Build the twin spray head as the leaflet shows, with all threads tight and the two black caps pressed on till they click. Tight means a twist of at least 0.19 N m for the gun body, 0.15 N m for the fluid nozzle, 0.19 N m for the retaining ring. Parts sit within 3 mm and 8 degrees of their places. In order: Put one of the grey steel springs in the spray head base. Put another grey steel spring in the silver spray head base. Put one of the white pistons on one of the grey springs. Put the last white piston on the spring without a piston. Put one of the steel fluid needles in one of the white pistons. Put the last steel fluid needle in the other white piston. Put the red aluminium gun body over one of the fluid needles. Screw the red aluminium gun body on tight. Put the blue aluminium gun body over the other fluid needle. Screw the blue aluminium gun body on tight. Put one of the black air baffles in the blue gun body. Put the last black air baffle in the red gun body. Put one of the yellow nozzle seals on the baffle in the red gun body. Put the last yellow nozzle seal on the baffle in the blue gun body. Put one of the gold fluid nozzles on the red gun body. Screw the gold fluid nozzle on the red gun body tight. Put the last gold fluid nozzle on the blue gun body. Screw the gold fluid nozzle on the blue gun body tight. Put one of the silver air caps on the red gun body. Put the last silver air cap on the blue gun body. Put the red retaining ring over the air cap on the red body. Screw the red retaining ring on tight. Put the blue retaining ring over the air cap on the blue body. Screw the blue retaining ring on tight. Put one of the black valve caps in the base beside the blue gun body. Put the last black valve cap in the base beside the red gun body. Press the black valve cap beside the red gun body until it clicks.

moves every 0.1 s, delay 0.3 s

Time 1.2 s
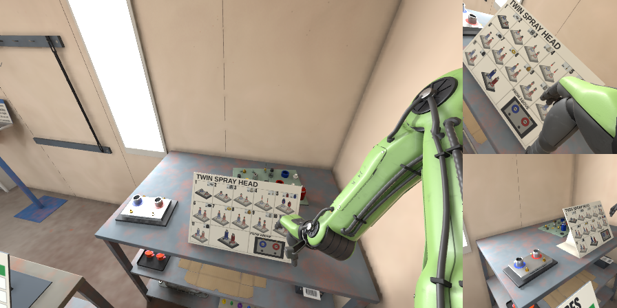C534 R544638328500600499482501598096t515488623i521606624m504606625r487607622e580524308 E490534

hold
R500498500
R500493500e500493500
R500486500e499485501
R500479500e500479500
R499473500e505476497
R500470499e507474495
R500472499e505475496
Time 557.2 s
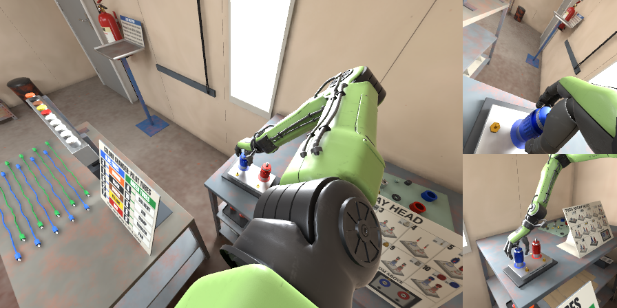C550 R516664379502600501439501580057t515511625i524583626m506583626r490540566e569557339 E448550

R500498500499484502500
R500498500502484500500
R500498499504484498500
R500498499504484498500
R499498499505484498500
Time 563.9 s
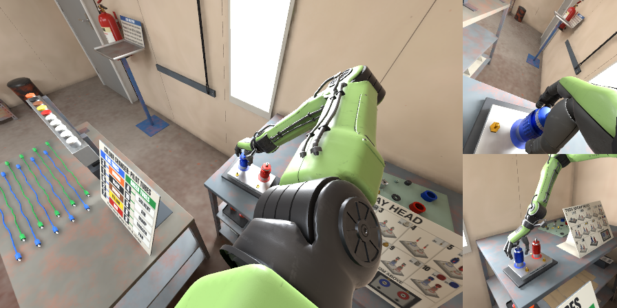C550 R516664379502600500441501581057t515511624i524583626m506583625r490540566e569556339 E448550

R500498500499484502500
R500498499501485500500
R500498499503484498500
R499498499505484498500
R500499499506484498500
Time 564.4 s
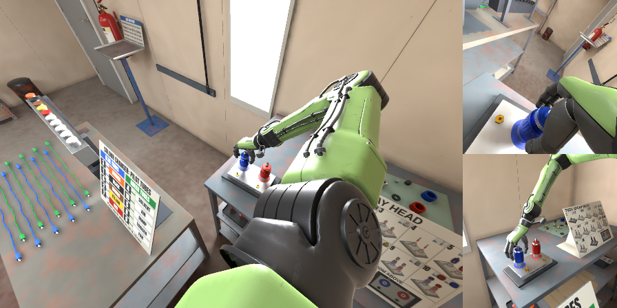C550 R516664379500600498419501558057t515511624i524583626m506583625r490540566e571558337 E448550

R500499499506484498500
R500499499504487498500
hold
hold
hold
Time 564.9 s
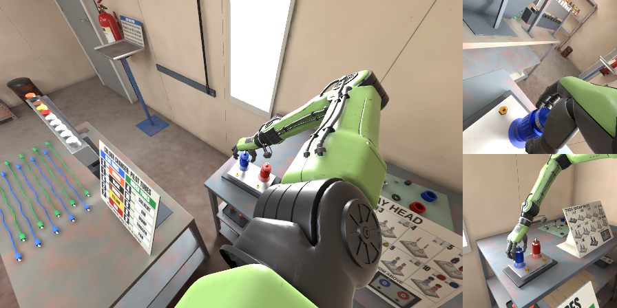C550 R516663379503600507406500533057t515511624i524583626m506583625r490540566e571558337 E448550

Rt500505500i500496499m500495500
hold
Rt500505500i500495500m500495500
Rt500504500i500495500m500495500
Rt500504500i500495500m500495500
Rt500504500i500495500m500496500
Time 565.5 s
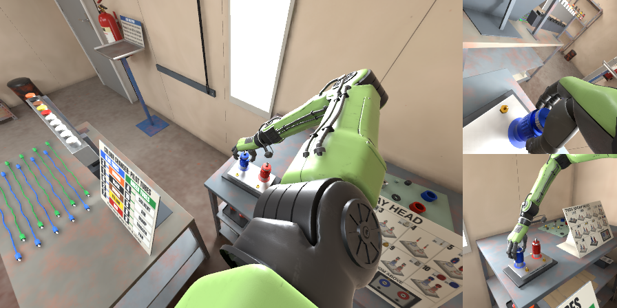C550 R516663379503600508405501530051t515514624i524580625m506580625r490540566e570558338 E448550

Rt500504500i500496500m500496500
Rt500499500i500496500m500496500
Rt500501500i500499500m501500500
Rt501508499i499497500m500498499r500500499
Rt501515497i499495499m500496498r500500497
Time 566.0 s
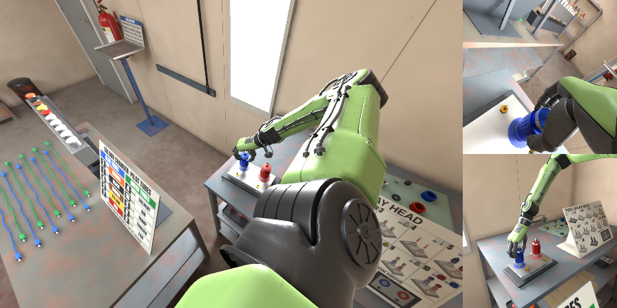C550 R516663379503600508405501530040t515518624i524574625m506574625r490540566e570558338 E448550

Rt501517496i499493498m499493498
Rt501516497r500500497
Ri499491498m500492498r500500497
R499500500499503501500t502516497r500500497
R500501500497510502500i499492499r500500497
R500501501495515502500r500501497
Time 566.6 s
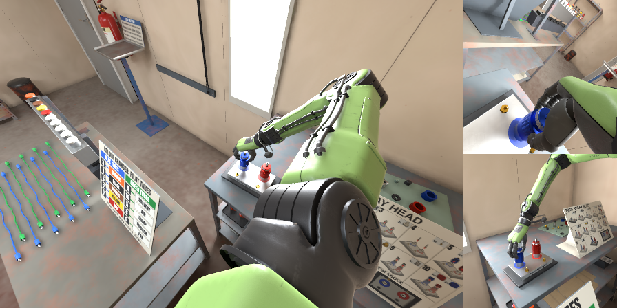C550 R516663378503600508405501530037t515520624i524572625m506573625r490540562e570558338 E448550

R500501501494516502500
R500502501495516502500
R500503501496516502500r500501498
R500503500497517501500
R500504500499517499500
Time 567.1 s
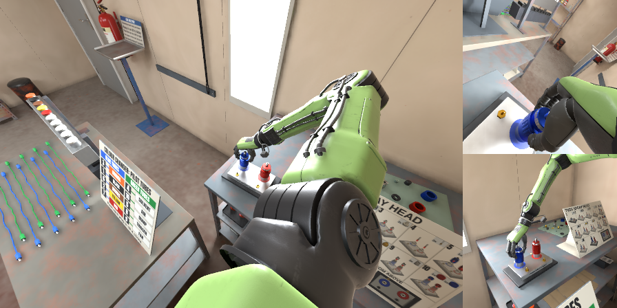C550 R516664379501600501413501549037t514520624i524572625m506572625r490541558e571558338 E448550

R499504499501516498500r500502499
R499503499503516497500
R500501499502516498500
R501501500500516500500
R501500500499517502500
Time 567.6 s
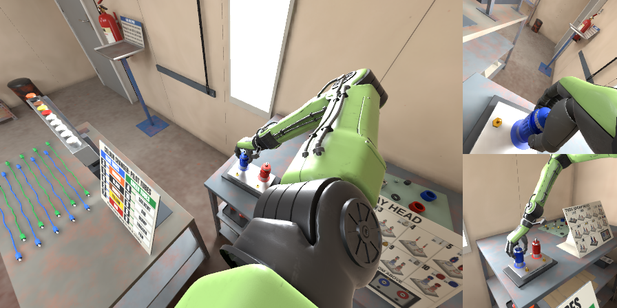C550 R516664380501600499430501572037t513519624i524571625m506571624r490543556e570558339 E448550

R501500500499517502500
R500500500499516501500t505517497m500494499
R500501500499516500500
R499501499500516501500
R500501499501517503500
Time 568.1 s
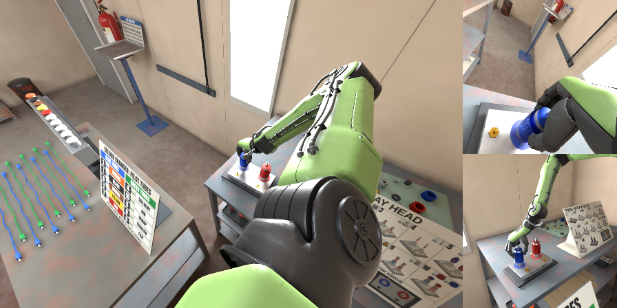C550 R516664379500600499454501589037t514520624i524571625m506572625r490544555e566555341 E448550

R500501499500517506500
R501501500499516508500
R501500500499512507500
R500500500499507504500
Rt501508499i500496499m500497499
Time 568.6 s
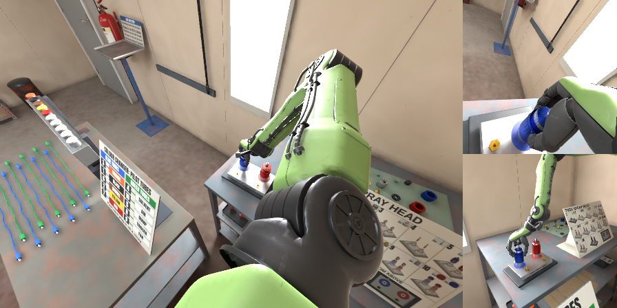C550 R516664379494600500482499598037t514520624i524571625m506572625r490544555e556551345 E448550

Rt499500500i500499500m500499500
Rt500498500i500501500m500501500
Rt500497500i500503500m500503500
Rt500497500i500504500m500504500
Rt501493500i500509500m500508500r500499502
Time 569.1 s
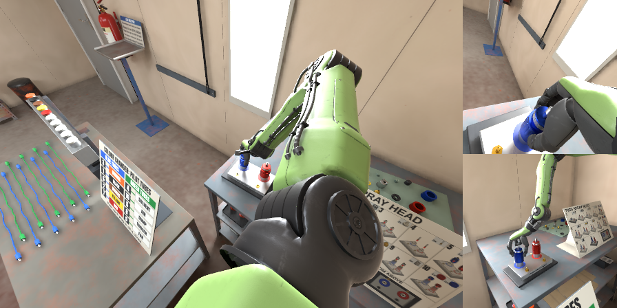C550 R516664379488599500491499600039t514518624i524572625m506572625r490544555e556551345 E448550

Rt501494500i500508500m500508500r500499505
Rt501496500r500499505
Rr500499505
Rr500499505
R500500500500496498500r500499504
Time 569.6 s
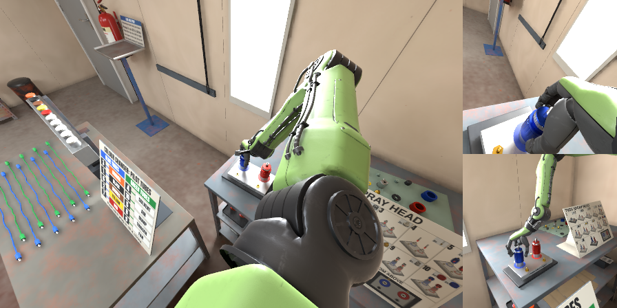C550 R516664379488599500491499600055t515511624i524581626m506582625r490542559e556551345 E448550

R499500499501490494500r500499503
R499500499501486492500
R499500499500484493500
R500499500500484495500
R500499500500484498500
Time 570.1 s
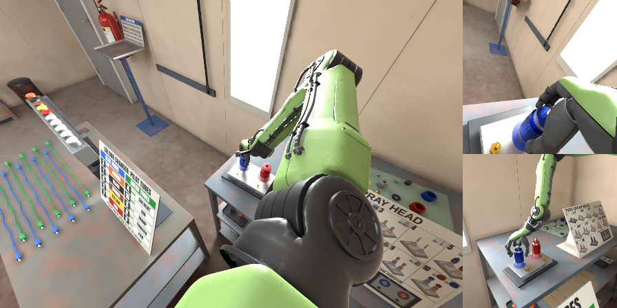C550 R516664379494600500482499598057t515510624i524582625m506583625r490541565e557551345 E448550

R500500500500484499500
R500500500500484499500
R499501499501483499500
R499501499501484499500
R500502499500484499500
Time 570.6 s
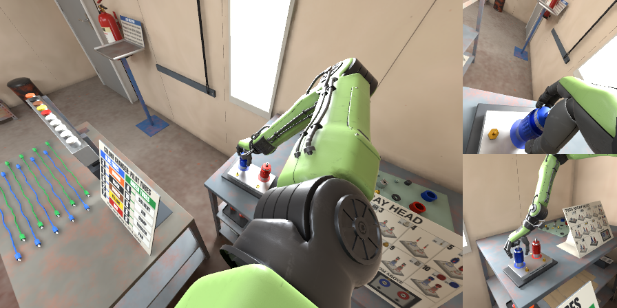C550 R516664379501600499454501589057t515510624i524582625m506583625r490541566e564554342 E448550

R501501500499484501500
R500500501497484502500
R500499501497484503500
R500499500499484501500
R500498499502484500500
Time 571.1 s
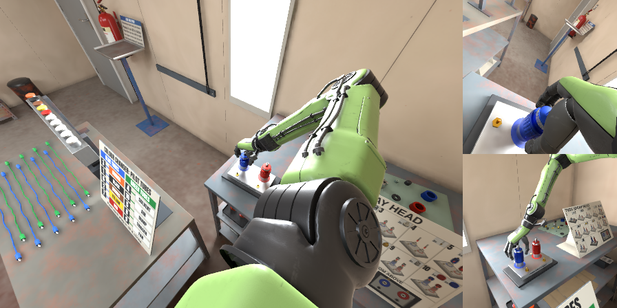C550 R516665379501600499430501572057t515510624i524582625m506583625r490541566e570558338 E448550

R500498499504484499500
R500498499504484498500
R500498499505484498500
R499499499506484498500
R499499498505488498500
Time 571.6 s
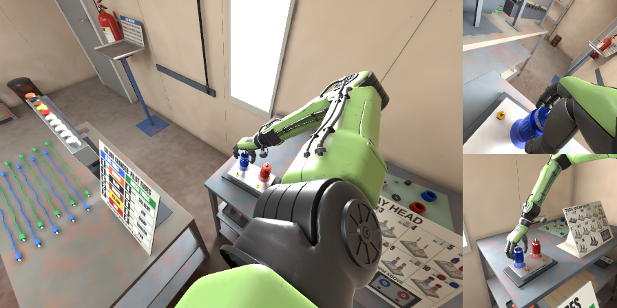C550 R516664379501600501413500549057t515510624i524582625m506583625r490541566e571558337 E448550

R500499499502494499500
hold
R500500500
hold
Rt500505500i500495500m500496501
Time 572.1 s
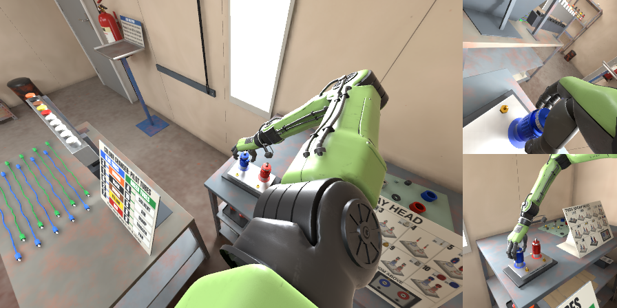C550 R516663379503600508405500530057t515510624i524582625m506583625r490541566e571558338 E448550

hold
Rt500505500i500495500m500495500
Rt500504500i500495500m500495500
Rt500504500i500495500m500495500
Rt500504500i500495500m500495500
Rt500504500i500495500m500495500
Rt500499500i500499500m500495500
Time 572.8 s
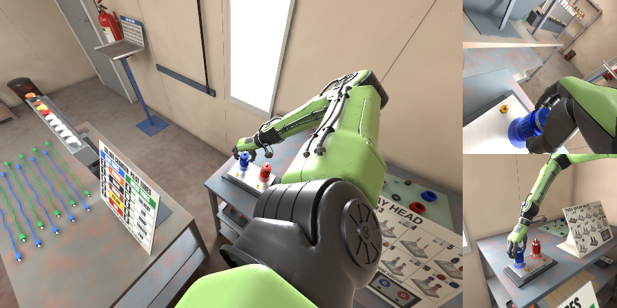C550 R516663379503600508405500530046t515516624i524576626m506577625r490541566e571558338 E448550

Rt500503499i499498499m500499499
Rt501510499i499495499m500497499r500500498
R500500500499503500500t501515498i499493499m500495498r500500497
R500501500496509501500t501511498i499494499
R500501501495514502500t501511498i499493499m500494498r500500497
R500501501495516502500t501511498r500500497
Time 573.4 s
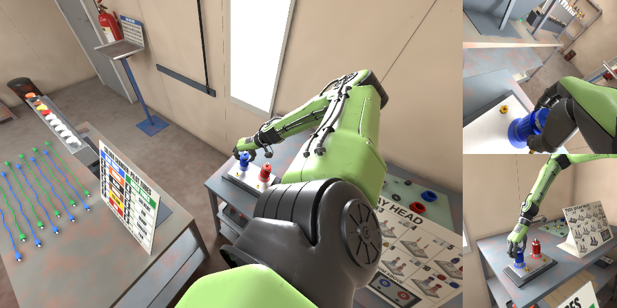C550 R516663378503600508405500530039t515518624i524572625m506573625r490541565e571558338 E448550

R500501501495517502500t502514498i499492499m500494499
R500502501495517502500t502516497m500493498r500500497
R500503500497517501500i499492498
R500503499500516499500t503517497r500501497
R500503499502516498500m500494499
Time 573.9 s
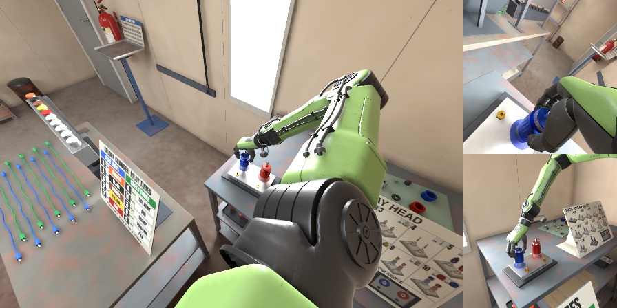C550 R516664379501600500414501551037t514519624i524571626m506572625r490541560e571558338 E448550

R500502499503516498500
R500501499502516498500r500501499
R501501499500516500500
R501501499499517502500
R501500499499517502500
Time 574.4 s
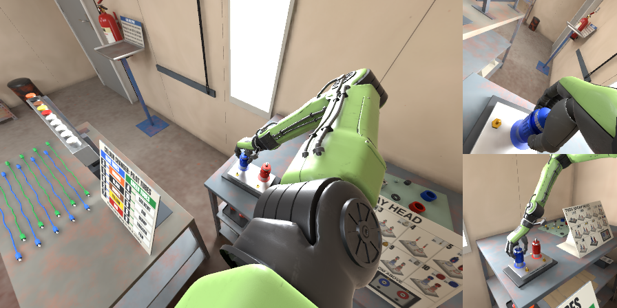C550 R516664380501600500432501574037t514519624i524570625m506571624r490542557e570557339 E448550

R501500499499516501500
R500501500499516500500
R499501499500516501500
R500501499500516503500
R500501499500517506500
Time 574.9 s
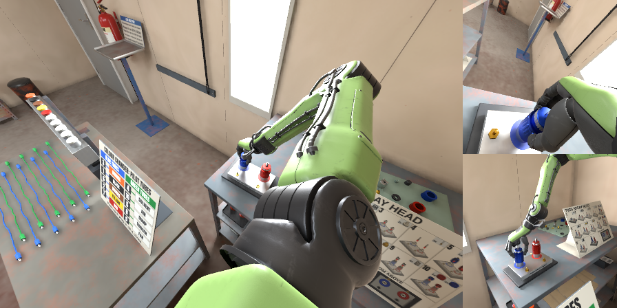C550 R516664379500600499457501590037t514520624i524571625m506572625r490542556e565554341 E448550

R501501499499517508500
R501500499499513507500
hold
Rt502508499i499496499m500496499
Rt499500500i500499500m500499500
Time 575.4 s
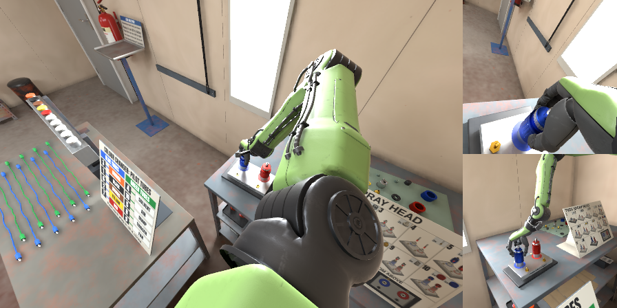C550 R516664379492600500485499599037t514520624i524571625m506572625r490542556e556551345 E448550

Rt500498500i500501500m500501500
Rt500497500i500502500m500503500
Rt500496500i500504500m500504500
Rt501493500i500509500m500508500r500499502
R500500500m500508500r500499505
Ri500506500m500505500r500499505
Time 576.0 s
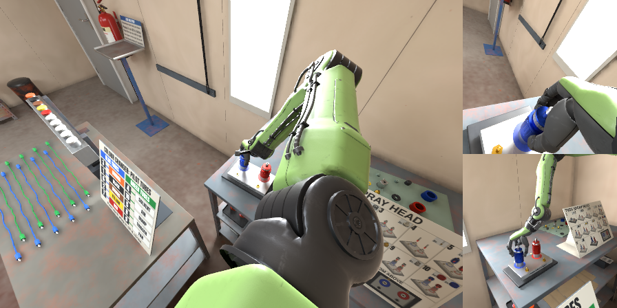C550 R516664379489599500490499600041t514517624i524573625m506574625r490542556e557551345 E448550

Rr500499506
Rr500499505
R499500500500497498500
R498500500501491494500r500500502
R498500500501486492500
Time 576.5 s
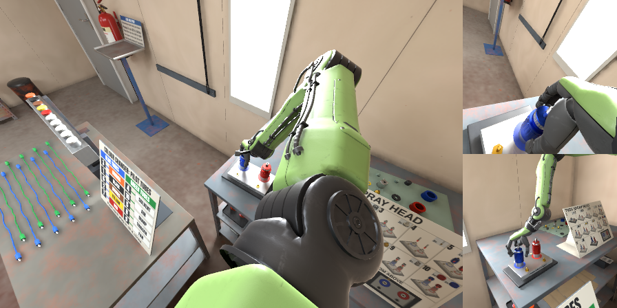C550 R516664379489599500490499600057t515511624i524583626m506583625r490541562e556551345 E448550

R498499500500484493500
R500499499499483496500
R501499499499483498500
R501499499500484500500
R500500500501484500500
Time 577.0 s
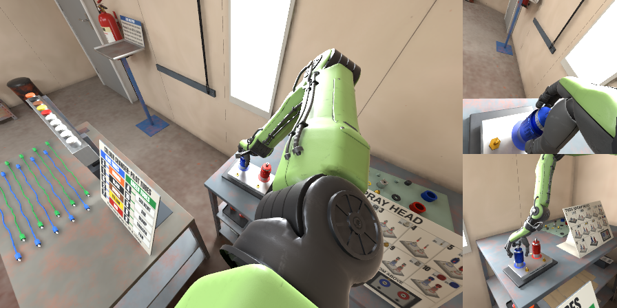C550 R516664379498600499473500596057t515510624i524583626m506583625r490540566e557551345 E448550

R499501499501484499500
R499501500502484498500
R499502500500484499500
R500502500498484501500
R501500501497484502500
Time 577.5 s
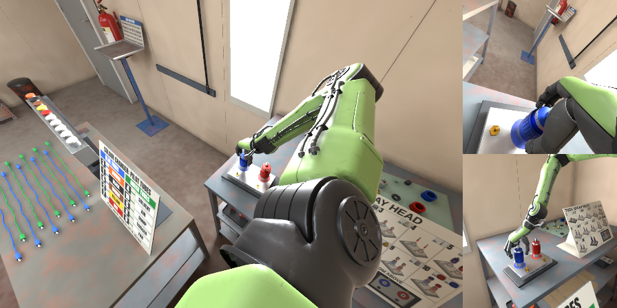C550 R516664379501600500446501584057t515510624i524583626m506583625r490540566e568556339 E448550

R501498501498484502500
R500498500499484502500
R500498499501484500500
R500498499503484499500
R499498498505484498500
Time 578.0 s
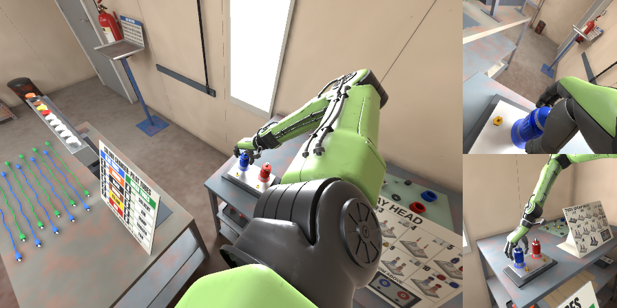C550 R516665379500600498424502565057t515510624i524583626m506583625r490540566e570558338 E448550

R499499499506484498500
R500499499506484498500
R500499499504488498500
R500499499502494499500
hold
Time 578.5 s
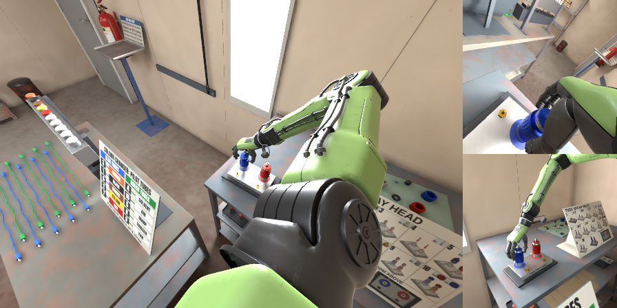C550 R516664379502600504409500541057t515510624i524583626m506583625r490540566e571558337 E448550

hold
Rt500505500i500496500m500496500
Rt500506500i500495500m500495500
Ri500495500m500495500
Rt500504500i500495500m500495500
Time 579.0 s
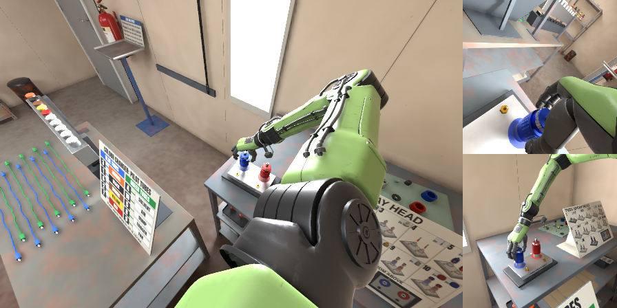C550 R516663378503600508405500530057t515510624i524583626m506583625r490540566e571558338 E448550

Rt500504500i500495500m500495500
Rt500504500i500495500m500495500
Rt500499500i500494500m500495500
Ri500494500m500498500
Rt500503500i499498500
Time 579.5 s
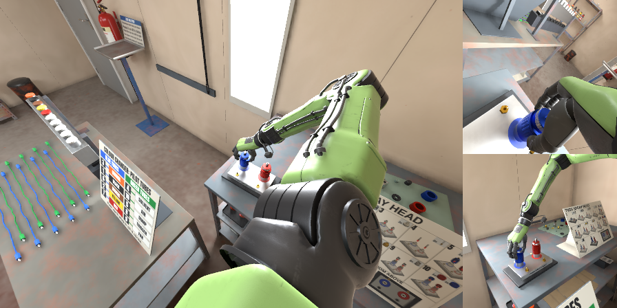C550 R516663379503600508405500530042t515517624i524574626m506574625r490540566e571558338 E448550

Rt501510499i499496499m500496499r500500498
Rt501515498i499494498m500494498r500500497
Rt501511498i499495498m500495498
Rt501512498i499493498m500493498r500500497
Ri499492499r500500497
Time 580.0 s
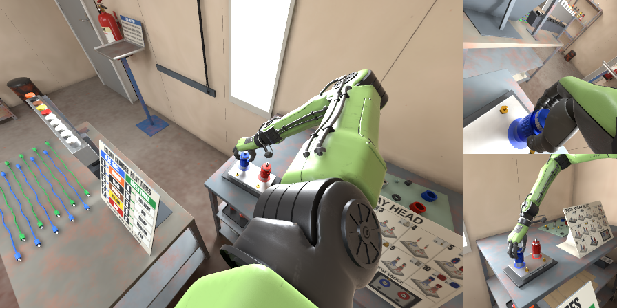C550 R516663378503600508405500530038t515518624i524571626m506572625r490540565e571558338 E448550

R500499500500501500500t501512498
R500500500498506501500t501513498r500500497
R500500501496512502500
R500501501494516502500i499492498r500501497
R500501501494517502500t502514498m499493498
R500502501495516502500
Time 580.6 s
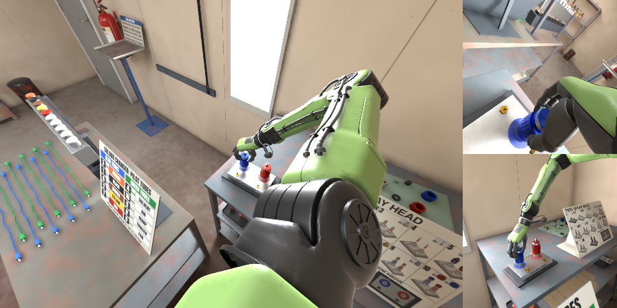C550 R516663378503600508405500531037t515519624i524571626m507572625r490540560e571558337 E448550

R501503500496516501500t502516497i499492498m500492498r499501499
R501503500499516500500t502517496
R500503499501516498500t502517497r500501499
R500503499502517498500t503517497r500501499
R501502499503517498500
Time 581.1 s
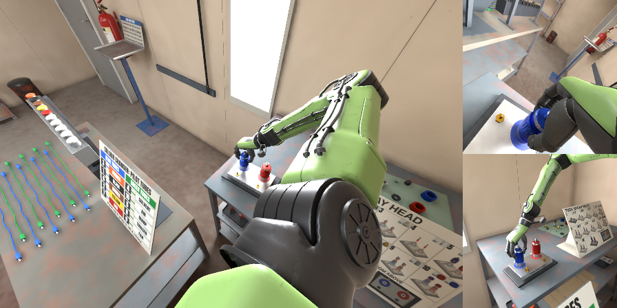C550 R516664379500600498419501559037t514519624i524570625m506571625r490542557e571558338 E448550

R501501499502516499500
R501500499500516501500
R501500499498516502500
R501500499498516501500
R501500499499516500500
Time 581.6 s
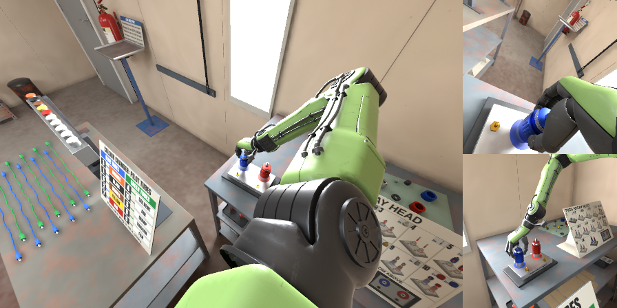C550 R516664379502600501440500580037t514519624i524570625m507571625r490543556e569557339 E448550

R500501499500516501500
R500501498500516502500
R500501499500516504500
R501501499500516506500
R501501499499515508500
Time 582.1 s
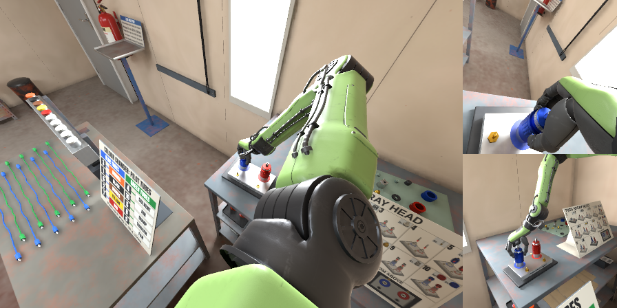C550 R516664379499600499465501594037t514519624i524571625m507571625r490543556e561552343 E448550

R501501499499510506500
Rt503512498i499494499m499494498
Rt501504500i500498500m500498500
Rt500499500i500501500m500501500
Rt500498500i500502500m501502500
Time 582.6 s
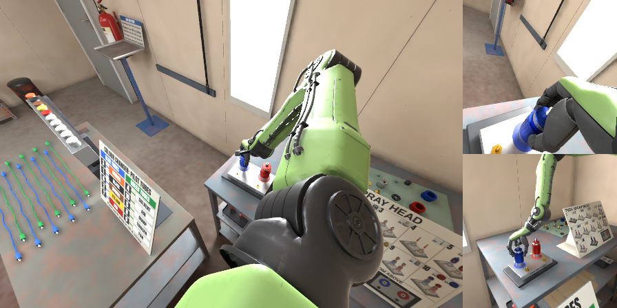C550 R516664379489599500490499599037t514519624i524571625m507571625r490543556e556551345 E448550

Rt500497500i500503500m500503500
Rt500496500i500504500m500504500
Rt500493500i500509500m500509500r500498504
Rt501495500i499508500r500499505
Rr500499505
Rr500499506
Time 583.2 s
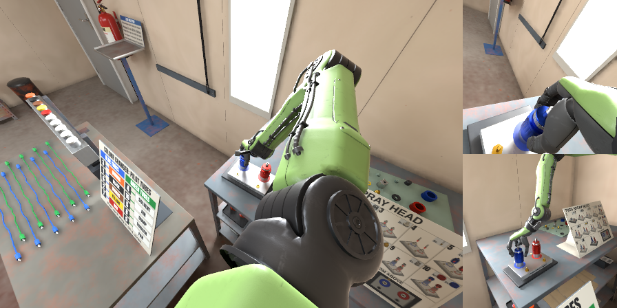C550 R516664379489599499490499600046t514515624i525576626m506576625r490543556e556551345 E448550

R500500500500499500500
R499500500501494496500r500499504
R498500499501488493500
R498500499501484492500
R499499500500483494500
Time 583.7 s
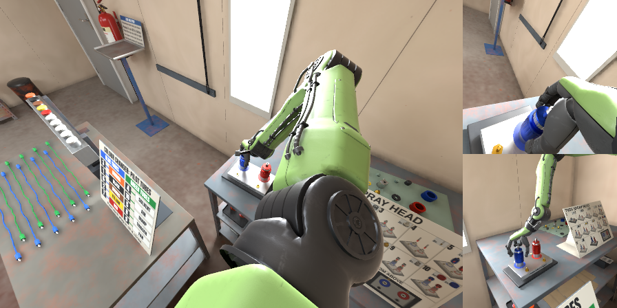C550 R517664379489599499489500599057t515511624i524583626m507583625r490541564e556551345 E448550

R500499500499484497500
R500499500499484499500
R500500500500484500500
R500501500501484499500
R500501500502484499500
